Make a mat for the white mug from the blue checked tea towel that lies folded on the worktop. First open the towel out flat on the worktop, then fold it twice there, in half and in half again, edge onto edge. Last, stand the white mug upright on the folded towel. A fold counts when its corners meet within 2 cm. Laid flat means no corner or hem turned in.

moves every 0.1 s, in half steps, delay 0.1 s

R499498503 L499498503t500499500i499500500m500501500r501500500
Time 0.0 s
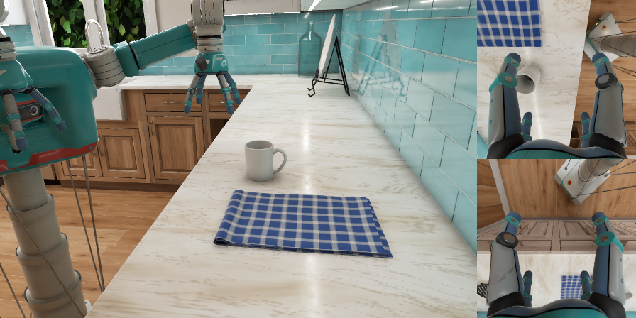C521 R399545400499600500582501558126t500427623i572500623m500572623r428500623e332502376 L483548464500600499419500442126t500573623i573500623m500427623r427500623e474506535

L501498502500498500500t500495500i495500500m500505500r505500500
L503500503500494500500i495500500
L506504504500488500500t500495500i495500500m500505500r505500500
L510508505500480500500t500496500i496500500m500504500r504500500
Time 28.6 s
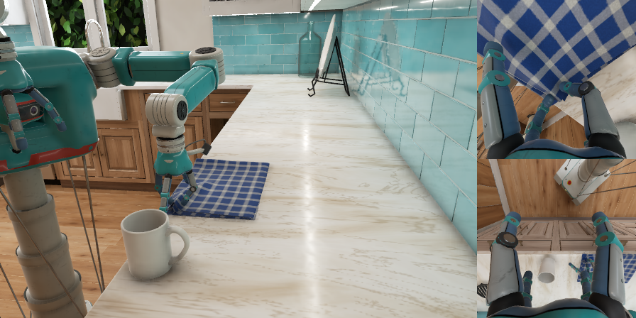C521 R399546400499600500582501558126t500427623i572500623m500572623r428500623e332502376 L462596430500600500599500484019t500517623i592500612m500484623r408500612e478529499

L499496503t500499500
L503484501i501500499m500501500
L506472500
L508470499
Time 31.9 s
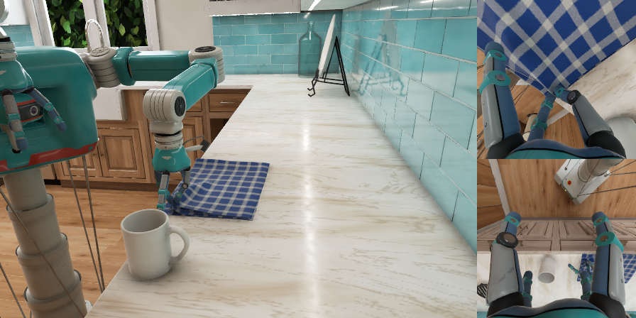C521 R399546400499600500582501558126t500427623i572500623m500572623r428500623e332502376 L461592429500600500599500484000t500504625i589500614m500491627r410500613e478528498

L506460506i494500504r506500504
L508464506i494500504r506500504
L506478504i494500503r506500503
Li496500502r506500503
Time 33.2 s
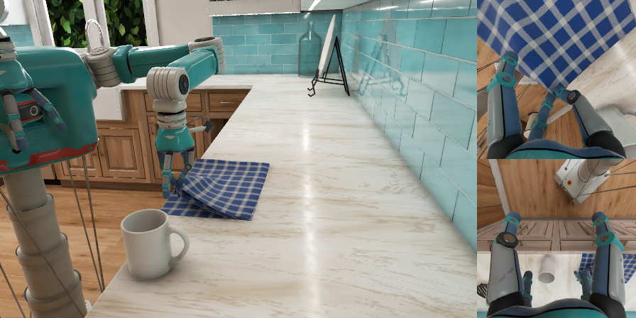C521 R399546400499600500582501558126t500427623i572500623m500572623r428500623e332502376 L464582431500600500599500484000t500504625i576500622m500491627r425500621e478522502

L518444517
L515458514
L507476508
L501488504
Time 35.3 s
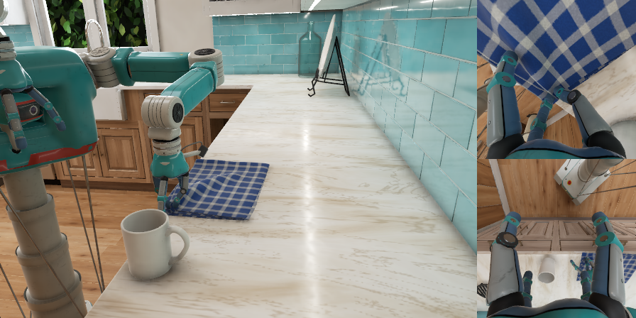C521 R399545400499600500582500558126t500427623i572500623m500572623r428500623e332502376 L460597429500600500599500484000t500504624i578500621m500490626r422500621e477530498

Lt500525500m500482497r486500491
Lt500522499i509500492m500481499r490500493
Lt500516498i503500497m500488500
Li503500497m500496501
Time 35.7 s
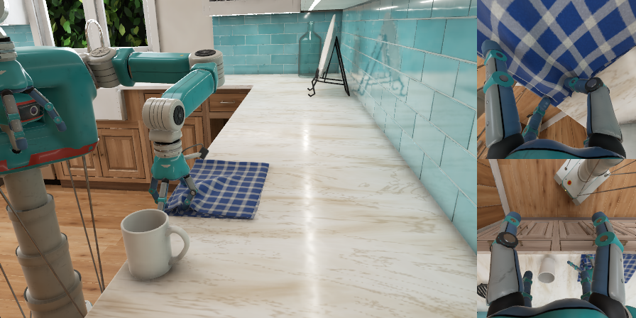C521 R399546400499600500582501558126t500427623i572500623m500572623r428500623e332502376 L460598429500600500599500484040t500528622i593500612m500474622r405500610e477530498

Lt500500501i502500498m500500501r499500499
Lt500495502i504500496r498500498
hold
Lt500496500m500501500
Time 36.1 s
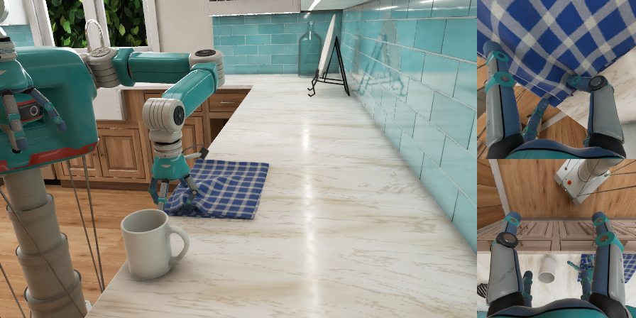C521 R399546400499600500582501558126t500427623i572500623m500572623r428500623e332502376 L460598429500600500599500484044t500530623i592500612m500472623r405500610e477530498

Lt500497500
hold
L501494502t500496500m500503500
L511476501t500495500m500504500
L521460499t500495500m500504500e502474506
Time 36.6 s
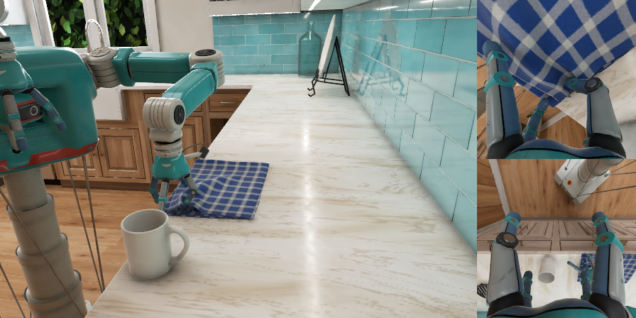C521 R399546400499600500582501558126t500427623i572500623m500572623r428500623e332502376 L460597429500600500599500484037t500525623i592500612m500474623r405500610e477530498

L532462500t500495500m500504500
L538472500t500496500m500504500
L525484500t500497500m500504500
Lt500498499m500502499r499500499
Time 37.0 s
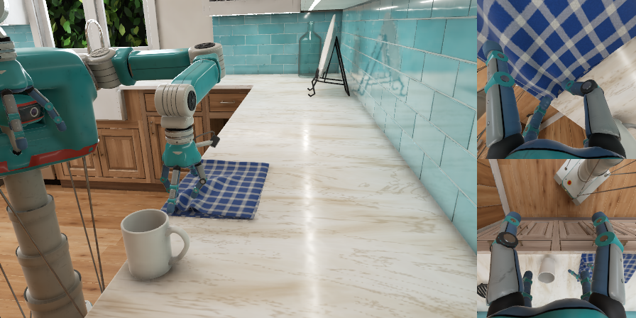C521 R399545400499600500582501558126t500427623i572500623m500572623r428500623e332503376 L467591429500600500599500484028t500519623i592500612m500478623r405500610e478526500

L501498502t500493497i503500498m500510496r500500499
Lt500498499i504500496m500502499r499500499
L501500502t500503501i503500497m500499501r497500497
L509510495i503500497r497500497
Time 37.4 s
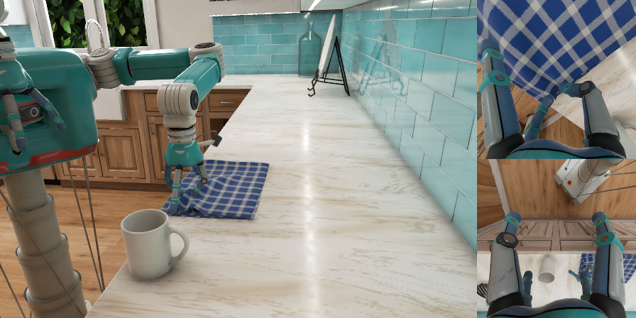C521 R399546400499600500582501558126t500427623i572500623m500572623r428500623e332502376 L468591429500600500599500484017t500515621i594500610m500484621r407500611e478526500

L518520490500502500500r497500497
L516522490i501500499r498500498
L509520495r498500498
L504518499
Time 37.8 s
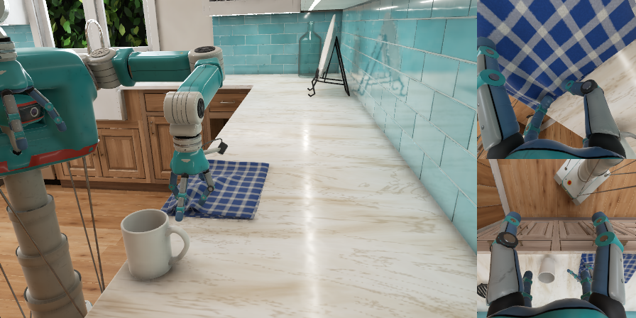C521 R399546400499600500582501558126t500427623i572500623m500572623r428500623e332503376 L471595427500600500599500483025t500519623i596500608m500481623r407500611e477528498

L501516502r498500498
L499508503r498500498
L498500501r498500498
Lr498500498
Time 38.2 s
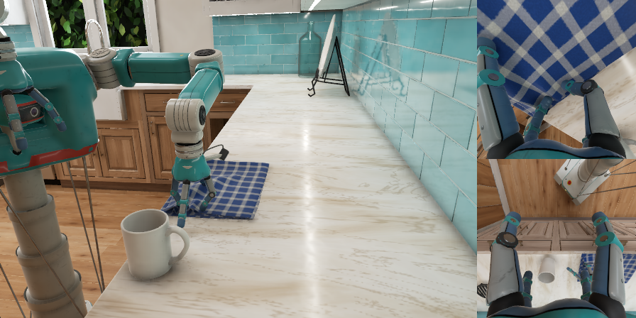C521 R399546400499600500582501558126t500427623i572500623m500572623r428500623e332503376 L472598427500600500599500483025t500519623i596500608m500481623r408500613e477530497

Lr498500498
Lt500496500m500503500r495500495
Lm500504500
Lt500495500
Lt500495500m500504500
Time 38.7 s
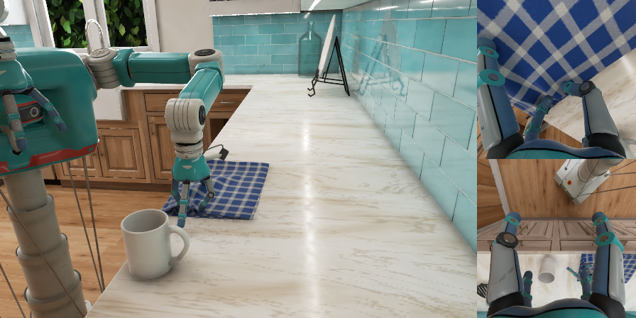C521 R399546400499600500582501558126t500427623i572500623m500572623r428500623e332503376 L472598427500600500599500483020t500516623i596500608m500483623r408500613e477530497

Lt500495500m500504500
Lt500495500m500504500
Lt500494499m500505500
Lt500494499m500505500
